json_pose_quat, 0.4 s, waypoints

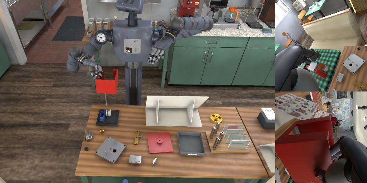R 439 -214 1172, 63 24 -74, -13 97 20, 0, tips 15 38 123, 21 52 126, 5 53 125, -13 54 121, -28 48 109. L 490 152 1357, 12 -13 -98, -70 69 -17, 96, tips 15 12 123, 21 -106 124, 4 -106 125, -13 -107 122, -28 -104 102. Base. Camera 1528 59 2000, -76 -1 -65, -2 100 1
{"right": {"position": [0.439, -0.214, 1.172], "rotation": [0.342, -0.030, 0.932, 0.116], "gripper": 0.000, "thumb": [0.015, 0.038, 0.123], "index": [0.021, 0.052, 0.126], "middle": [0.005, 0.053, 0.125], "ring": [-0.013, 0.054, 0.121], "little": [-0.028, 0.048, 0.109]}, "left": {"position": [0.490, 0.152, 1.357], "rotation": [0.032, -0.386, 0.918, -0.082], "gripper": 0.096, "thumb": [0.015, 0.012, 0.123], "index": [0.021, -0.106, 0.124], "middle": [0.004, -0.106, 0.125], "ring": [-0.013, -0.107, 0.122], "little": [-0.028, -0.104, 0.102]}, "base": [0.000, 0.000, 0.000]}

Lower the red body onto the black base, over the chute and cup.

{"right": {"position": [0.439, -0.238, 1.171], "rotation": [0.340, -0.028, 0.933, 0.117], "thumb": [0.021, 0.072, 0.105], "index": [0.019, 0.028, 0.113], "middle": [0.005, 0.043, 0.119], "ring": [-0.012, 0.046, 0.118], "little": [-0.026, 0.047, 0.109]}, "left": {"rotation": [0.033, -0.386, 0.918, -0.081]}}
